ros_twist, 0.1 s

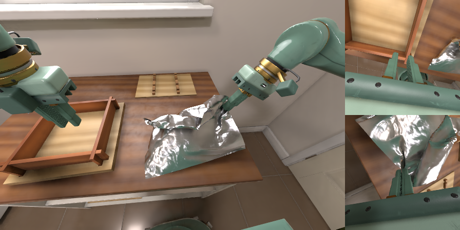R 476 -240 100, 2 47 -88, 10 88 47, 1. L 449 200 158, 0 0 -100, -4 -100 0, 20. Base. Head -10 50. Camera 246 -13 374, 63 -11 -77, -17 -99 0

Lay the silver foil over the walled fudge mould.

right_twist: {linear: {x: -0.001, y: 0.021, z: -0.098}, angular: {x: 0.00, y: 0.00, z: 0.00}}
right_gripper: {position: 0.000}
left_twist: {linear: {x: 0.000, y: 0.000, z: 0.000}, angular: {x: 0.00, y: 0.00, z: 0.00}}
left_gripper: {position: 0.020}
cmd_vel: {linear: {x: 0.000, y: 0.000}, angular: {z: 0.00}}
head: {pan: 0.00, tilt: 0.00}
